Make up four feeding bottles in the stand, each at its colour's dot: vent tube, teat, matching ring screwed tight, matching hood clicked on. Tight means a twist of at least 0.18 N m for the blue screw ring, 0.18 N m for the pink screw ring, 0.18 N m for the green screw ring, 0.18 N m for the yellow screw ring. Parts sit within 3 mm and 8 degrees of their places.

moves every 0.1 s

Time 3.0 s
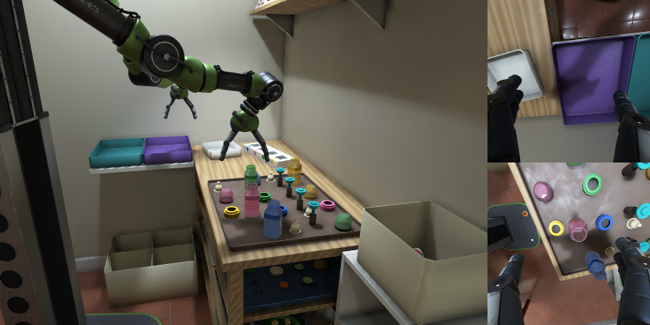C519 R501584508500600500600500503126t500425646i512574647m488574647e447505465 L421581668500600500400500497126t500575645i512426647m488426647e402523589

R498499498 L499499499t500499500i500501500m500501500
R502500494501500498500 L499499499500502500500t500491500i500509500m500509500
R509501488502501496500 L498499499500504500500t500488500i500512500m500512500
R517503478504502493500 L498499498500508500500t500489500i500511500m500511500
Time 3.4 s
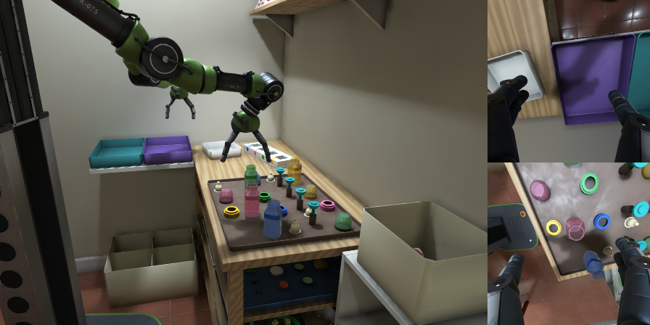C519 R503584506503600501600497503126t500425646i512574647m488574647e447506464 L420581668500600500400500500113t500566646i512436647m488436647e402523589

R524505469505504489500 L498500498501512500500t500489500i500511500m500511500
R527506459506504486500 L499501498501516500500t500489500i500511500m500511500
R527506452506505484500 L499501499500518500500t500489500i500511500m500511500
R524504447506505484500 L499501499500519500500t500489500i500511500m500511500
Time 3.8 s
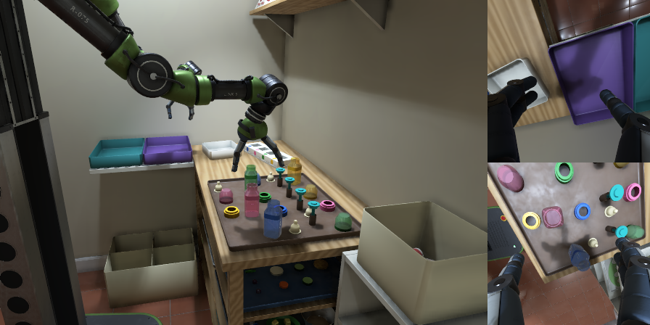C519 R511586495516599507599484498126t500425646i512574647m488574647e442515455 L420581668500600500401500515091t500555646i512447647m488447647e402525586

R521503445505505484500 L499501499500519500500t500489500i500511500m500511500
R517501443504505484500 L499501499500519500500t500499500i500501500m500501500
R513499442502505484500 L499500499501518500500t500490500i500508500m500508500
R509497441501505484500 L499501499500518500500t500497500i500504500m500504500
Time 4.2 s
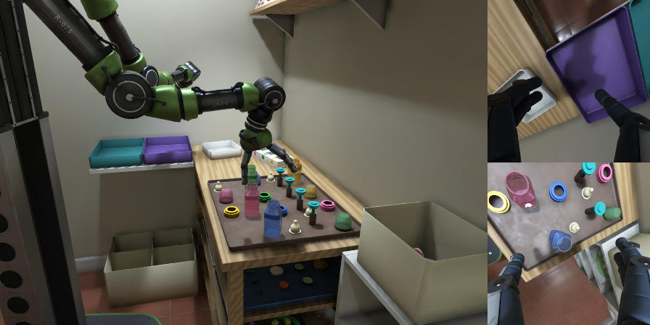C519 R519587474536593510593465490126t500425646i512574647m488574647e434525443 L420582668500600500408500538072t500545646i512456647m488456647e400527583

R505496441500505485500 L499501498500519500500
R500494440500504486500 L499501499500519499500t500493499i500506499m500506499
R495493439499504486500 L498501499501519499500t500482497i500513498m500513498
R489492440498504487500 L498501499501519500500t500494499i500505499m500505499
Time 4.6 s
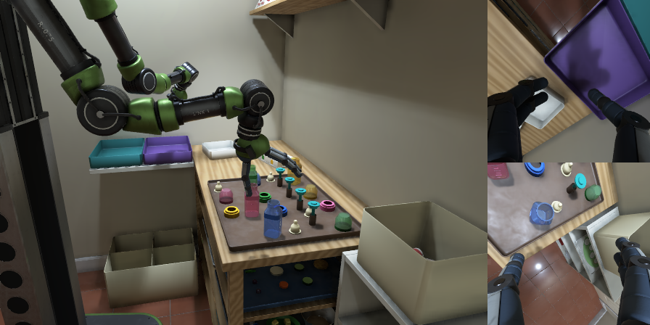C519 R519585454551586508586450486126t500425646i512574647m488574647e423533434 L420583668500600500418500558050t500533645i512465646m488465646e399530580

R484491442498505488500 L499501499501519500500t500505500i500496500m500496500
R479491444497505489500 L499501499500518500500
R475491445496505490500 L499501500500518500500i500494501m500494501
R472491447496505491500 L499501499500519500500
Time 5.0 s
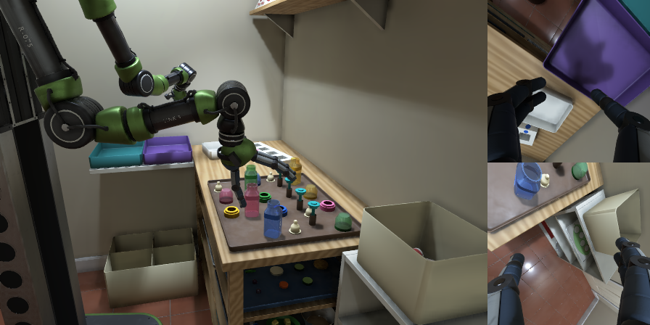C519 R514582438561580503579441484126t500425646i512574647m488574647e409538428 L420583668500600500431500572064t500541645i512460646m488460646e397532577

R469491449495505492500 L499501499500519500500
R465492452495504493500 L499501499501519499500
R462493455494504494500 L499501499501518500500
R458495457494505495500 L499501499501518500500
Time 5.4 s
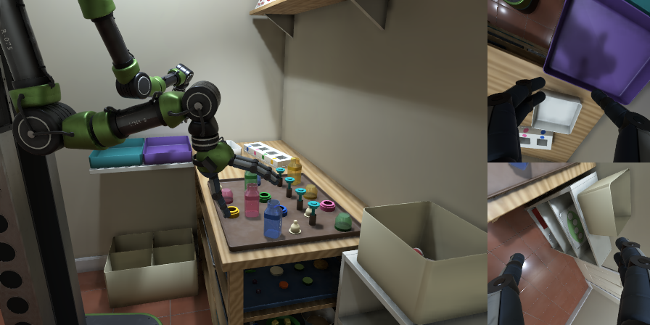C519 R503579422567574496573433484126t500425646i512574647m488574647e394541426 L420584668500600500448500586066t500541645i512459647m488459647e395533574

R455497459494505497500 L499501499500519500500
R455500463495504499500 L499501499500518499500
R458503469496504500500 L499501499500516499500
R464505477497503501500 L499501499500513500500
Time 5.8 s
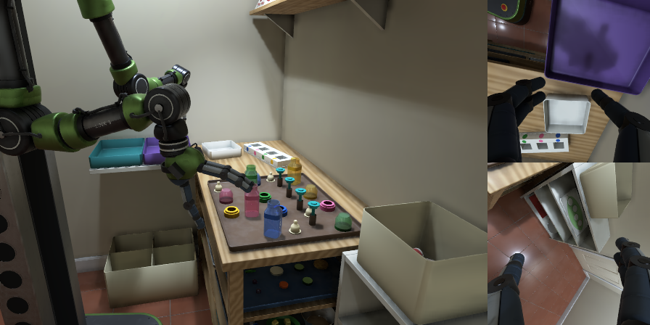C519 R487579408568572488570431484126t500425646i512574647m488574647e380542427 L420585668500600500469500595066t500541645i512459647m488459647e393534572

R472506484498502502500 L500500499500510500500
R481504490498502502500 L500499499500507500500
L500499499
hold
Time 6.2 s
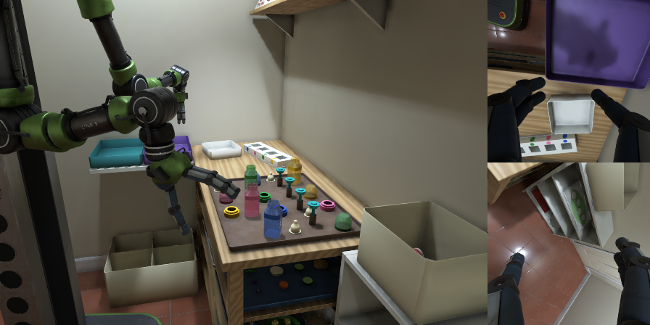C519 R481580405567573485571432484126t500425646i512574647m488574647e374542429 L421585668500600500476500597066t500541645i512459647m488459647e393535571

hold
R499500499
hold
L498499498
R498500498 L498498497
hold
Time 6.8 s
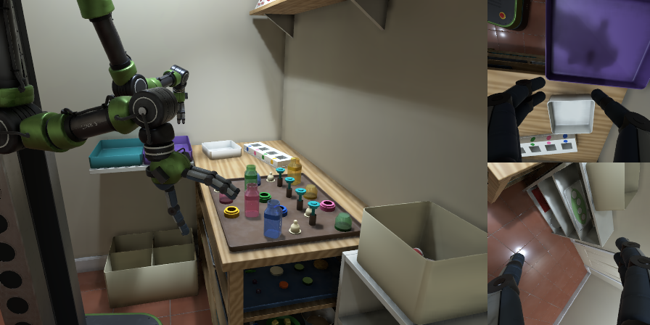C519 R481581405566573485571432484126t500425646i512574647m488574647e373542429 L420585668500600500476500597066t500541645i512459647m488459647e393535571

hold
hold
hold
B500502496
B501506486
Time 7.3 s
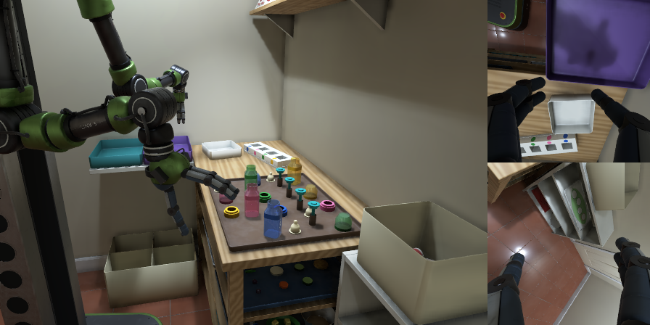C519 R481581405566573485571432484126t500425646i512574647m488574647e373542429 L420585668500600500476500597066t500541645i512459647m488459647e393535571

B502513473
B504519461
B505525449
L500501502500500500500 B506529440
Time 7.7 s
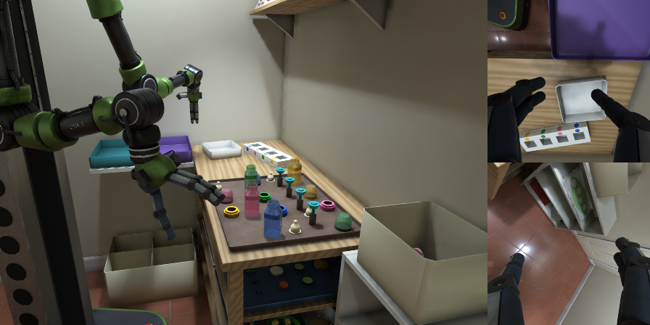C519 R472581399564573477569432476126t500425646i512574647m488574647e369542436 L443584667500600500488500599066t500541645i512459647m488459647e404535574

B506532432
L499500500 B507534428
B508535426
B508534426
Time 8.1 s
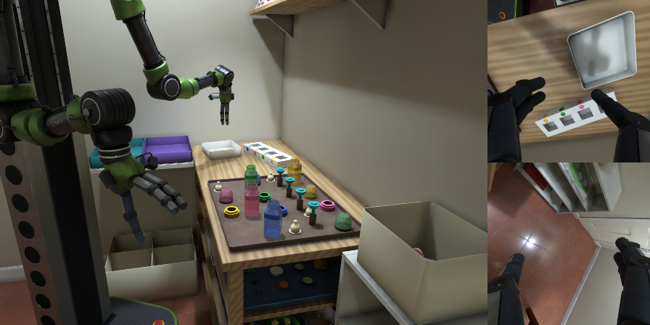C519 R455580392558573464562432462126t500425646i512574647m488574647e362542450 L484585660500600500509500600066t500541645i512459647m488459647e426535577

L499499499 B507533429
B506530436
B506527444
B504522454
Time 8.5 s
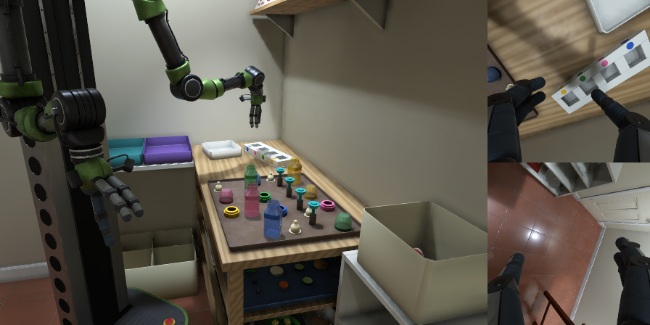C519 R439580389550573453554432450126t500425646i512574647m488574647e359542463 L520585646500600500529500596066t500541645i512459647m488459647e447535576

B503516466
B502509479
hold
hold
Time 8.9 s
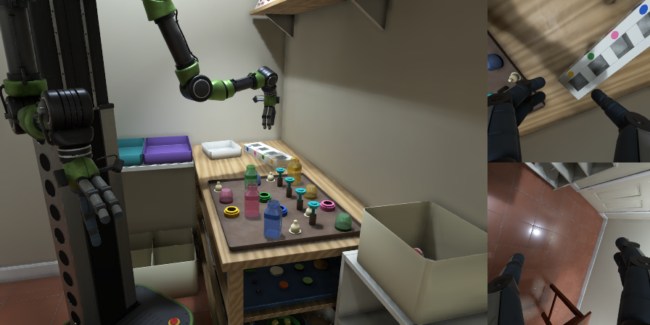C519 R433581388546573450550432446126t500425646i512574647m488574647e358542468 L532585639500600500536500593066t500541645i512459647m488459647e454535574

hold
hold
hold
hold
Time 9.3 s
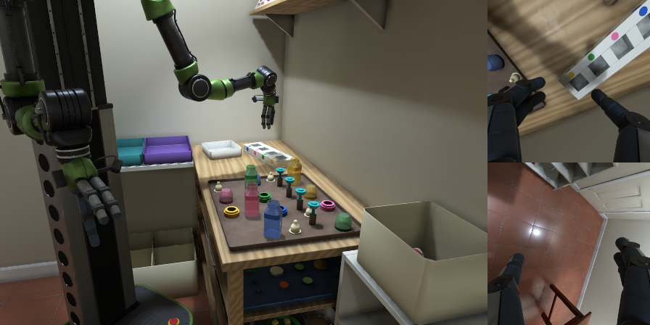C519 R433581388546573450550432446126t500425646i512574647m488574647e358542468 L531584639500600500535500594066t500541645i512459647m488459647e454535574

hold
hold
hold
hold
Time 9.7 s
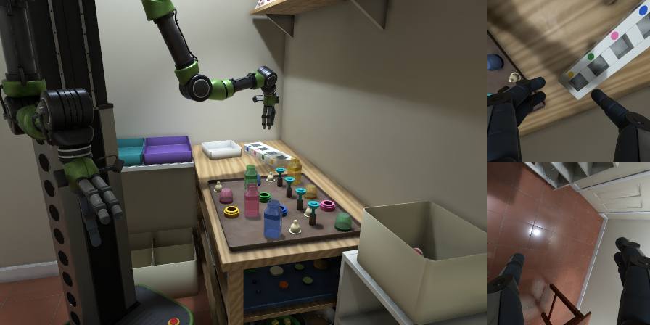C519 R433581388546573450550432447126t500425646i512574647m488574647e358542468 L532585639500600500535500594066t500541645i512459647m488459647e454535574

hold
hold
hold
hold
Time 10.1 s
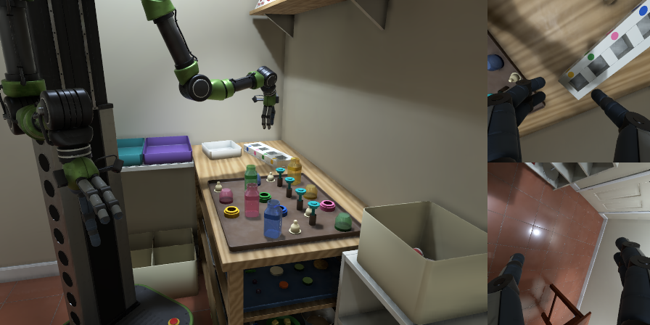C519 R433581388546573450550432447126t500425646i512574647m488574647e358542468 L532585639500600500535500594066t500541645i512459647m488459647e454535574

R499502499
R498505499e500505500 Le500505500
R498508500e500509500 L498498499e501509500
R498511500e500513500 Le501512501
